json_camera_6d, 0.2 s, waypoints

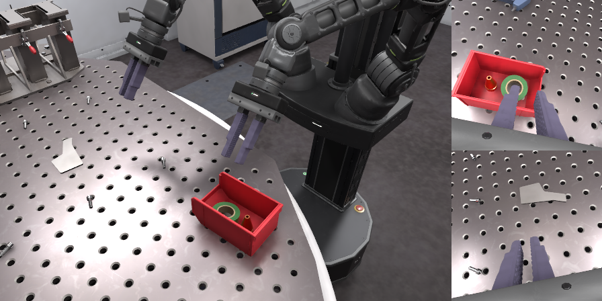R -253 -148 943, -43 87 23, -68 -48 56, 14. L 18 9 767, -40 91 12, -78 -41 48, 24. Camera 1600, 0 -76 -65
{"right": {"position": [-0.253, -0.148, 0.943], "rotation": [-0.597, -0.085, -0.798, -0.677, -0.480, 0.558], "gripper": 0.014}, "left": {"position": [0.018, 0.009, 0.767], "rotation": [-0.480, -0.101, -0.871, -0.779, -0.407, 0.476], "gripper": 0.024}}

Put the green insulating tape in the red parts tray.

{"right": {"position": [-0.253, -0.147, 0.943], "rotation": [-0.596, -0.086, -0.798, -0.677, -0.480, 0.558], "gripper": 0.014}, "left": {"position": [0.033, -0.008, 0.776], "rotation": [-0.483, -0.095, -0.871, -0.780, -0.405, 0.477], "gripper": 0.024}}
